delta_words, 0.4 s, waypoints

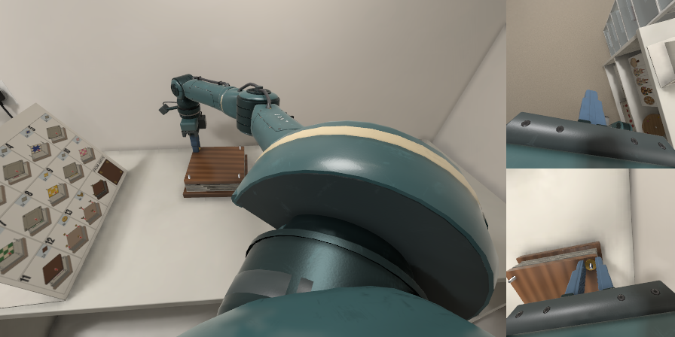R -198 443 646, 0 100 0, -7 0 100, 20. L -469 316 -138, -33 93 17, 44 0 90, 0. Base. Head -64 40. Camera 518, 0 64 77, 100 0 0

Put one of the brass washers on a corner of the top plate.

R left 3 down 2 tipaway 0 close 6 L right 0 B500500500 E503500
